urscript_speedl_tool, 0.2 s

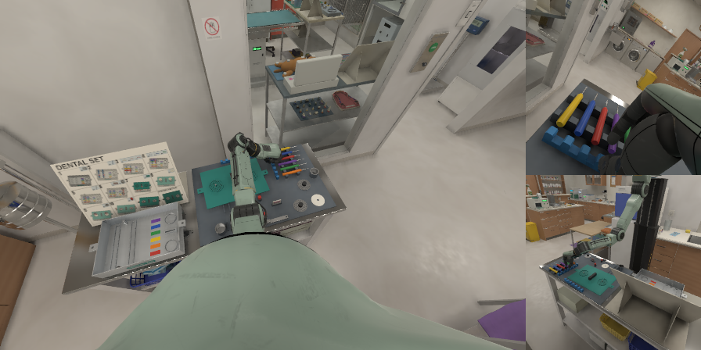R 54 781 642, 19 97 14, 95 -22 21, 8, tips 20 37 148, 21 76 150, 8 52 90, -13 48 80. Base. Camera 1699, 0 82 57, 100 0 0

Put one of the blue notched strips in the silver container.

speedl(in_tool([-0.003, -0.004, 0.019, 0.00, 0.00, 0.00]), a=5)
rq_move(237)
set_thumb([0.000, 0.000, 0.000])
set_index([0.000, 0.000, 0.000])
set_middle([0.000, 0.000, 0.000])
set_ring([0.000, 0.000, 0.000])
set_base([0.000, 0.000, 0.00])
